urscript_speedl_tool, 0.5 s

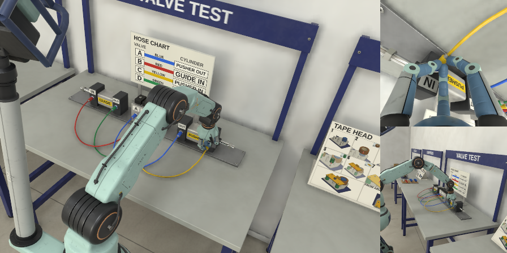R 178 957 1143, 9 96 26, -97 2 26, 5, tips 0 -12 145, 16 5 149, 1 -1 141. Base. Camera 1032, 6 60 80, 99 -11 0

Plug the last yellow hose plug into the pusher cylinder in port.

speedl(in_tool([0.003, 0.001, -0.002, 0.00, 0.00, 0.00]), a=5)
rq_move(255)
set_thumb([0.000, 0.010, 0.001])
set_index([0.000, 0.000, 0.000])
set_middle([-0.017, 0.008, 0.007])
set_base([0.000, 0.000, 0.000])
